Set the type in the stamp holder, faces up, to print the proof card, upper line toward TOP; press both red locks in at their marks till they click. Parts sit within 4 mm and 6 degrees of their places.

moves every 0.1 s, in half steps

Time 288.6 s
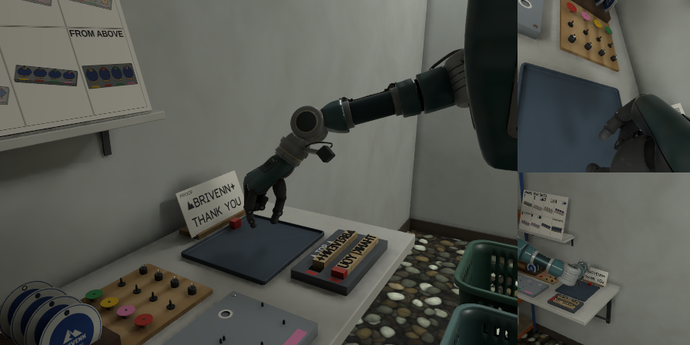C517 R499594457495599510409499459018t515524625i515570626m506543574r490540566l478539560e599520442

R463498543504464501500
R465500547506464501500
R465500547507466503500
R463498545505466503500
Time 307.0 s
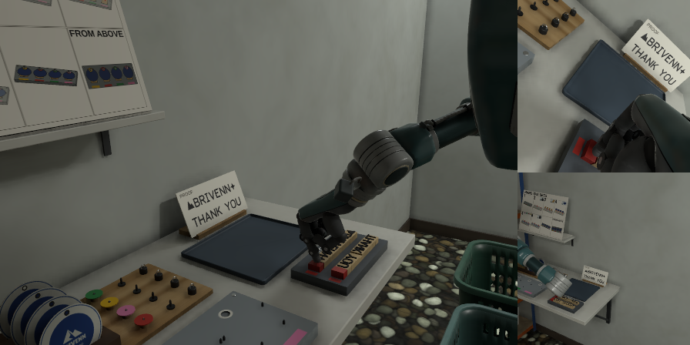C517 R525598422500600501419500558000t521544580i517547624m506544575r490540566l478539560e620523431

R501512496i500502501
R501514496
R503516493
R503516493i499504501
R498500498500500500500i499505501
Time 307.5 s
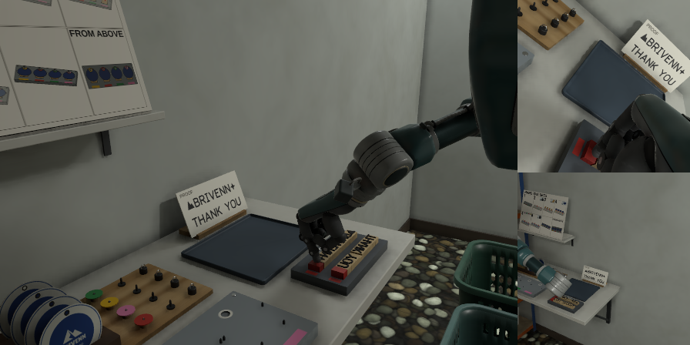C517 R524598422500600501419499558000t521544580i518545624m506544575r490540566l478539560e620523431

hold
Ri499506502
Ri499508503
Ri499503501
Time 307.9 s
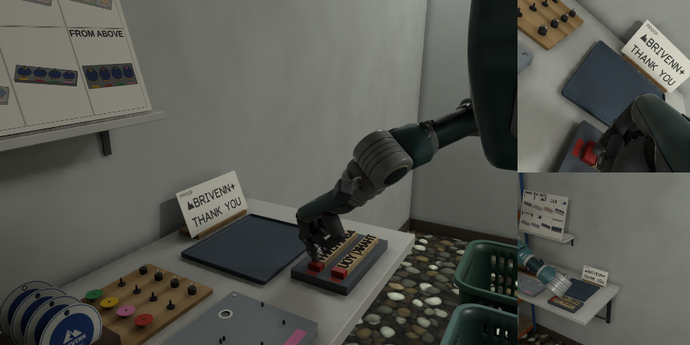C517 R524598422500600501419499558000t521544580i517548625m506544575r490540566l478539560e620523431

R500502498i499504501
hold
R500496498i499506502
R500490498i500501500
